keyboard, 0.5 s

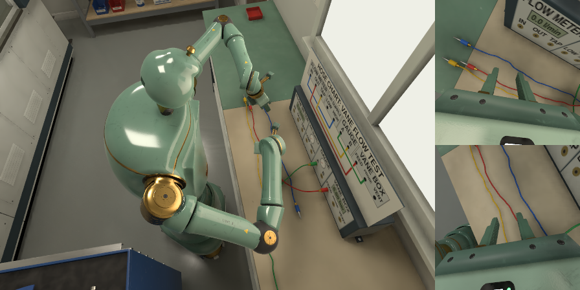R 141 892 538, 5 87 50, 100 0 -10, 38. L 152 843 738, 39 91 17, 40 0 -92, 38. Base. Camera 1813, -6 84 54, 100 8 0

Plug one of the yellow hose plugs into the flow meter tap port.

B -9 82 2.7
